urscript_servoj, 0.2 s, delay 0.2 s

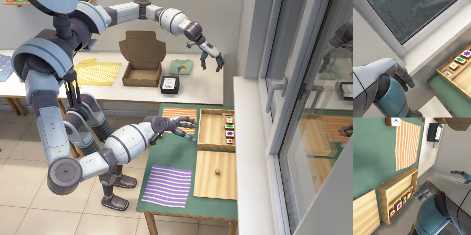R joints 61 53 -79 118 31 -29 -50, 644 -78 188, 89 8 -45, -22 94 -27, 119, tips 21 -14 152, 30 130 154, 6 130 154. L joints 56 71 -54 110 54 -59 38, 659 401 256, 1 1 -100, -100 6 -1, 60, tips 21 -18 153, 30 -98 155, 6 -98 155. Torso joints 563. Camera 837 -1026 1270, -20 68 -71, 97 23 -5
servoj([1.0614, 0.9325, -1.3844, 2.0546, 0.5376, -0.5019, -0.8667]) # right
rq_move(0) # right
set_thumb([0.021, -0.014, 0.152]) # right
set_index([0.030, 0.130, 0.154]) # right
set_middle([0.006, 0.130, 0.154]) # right
servoj([0.9802, 1.2315, -0.9474, 1.9181, 0.9459, -1.0292, 0.6551]) # left
rq_move(126) # left
set_thumb([0.021, -0.018, 0.153]) # left
set_index([0.030, -0.098, 0.155]) # left
set_middle([0.006, -0.098, 0.155]) # left
set_torso([0.563])

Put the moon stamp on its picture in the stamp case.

servoj([1.1429, 0.8637, -1.4837, 2.0508, 0.8969, -0.6208, -0.7673]) # right
set_thumb([0.021, -0.013, 0.152]) # right
set_middle([0.006, 0.130, 0.155]) # right
servoj([0.9785, 1.2310, -0.9484, 1.9166, 0.9462, -1.0273, 0.6547]) # left
